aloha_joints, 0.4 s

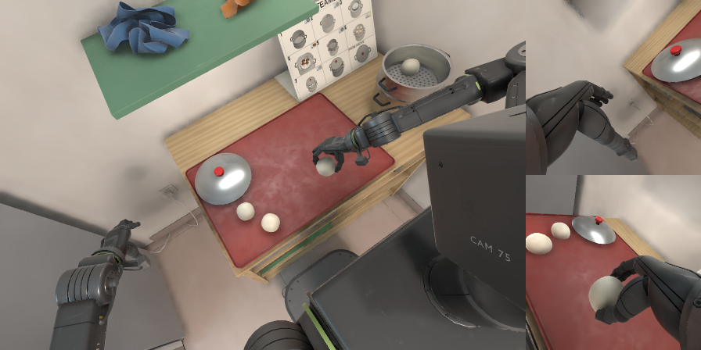R joints 85 68 -115 135 38 -39 69, 384 -142 117, -10 22 -97, 90 43 0, 51, tips 13 7 105, 20 70 105, 5 70 105, -8 35 48, -18 34 43. L joints 123 99 -127 120 -110 48 -161, 449 406 208, 9 -2 -100, -99 14 -9, 81, tips 13 10 103, 18 -89 104, 3 -90 105, -11 -90 102, -24 -88 86. Torso joints 736. Base. Camera 133 146 793, 44 -15 -89, -53 -84 -13
[2.145, 1.735, -2.221, 2.091, -1.911, 0.835, -2.804, 1.00, 0.013, 0.010, 0.103, 0.018, -0.089, 0.104, 0.003, -0.090, 0.105, -0.011, -0.090, 0.102, -0.024, -0.088, 0.086, 1.480, 1.180, -2.007, 2.361, 0.656, -0.680, 1.198, 0.63, 0.013, 0.007, 0.105, 0.020, 0.070, 0.105, 0.005, 0.070, 0.105, -0.008, 0.035, 0.048, -0.018, 0.034, 0.043, 0.736, 0.000, 0.000, 0.000]

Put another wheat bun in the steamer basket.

[2.105, 1.728, -2.192, 2.089, -1.914, 0.822, -2.797, 1.00, 0.013, 0.010, 0.103, 0.018, -0.089, 0.104, 0.003, -0.090, 0.105, -0.011, -0.090, 0.102, -0.024, -0.088, 0.086, 1.659, 1.493, -1.995, 2.249, 1.080, -0.657, 0.831, 0.44, 0.014, 0.021, 0.104, 0.020, 0.064, 0.106, 0.005, 0.062, 0.104, -0.008, 0.035, 0.047, -0.018, 0.034, 0.043, 0.738, 0.000, 0.000, 0.000]
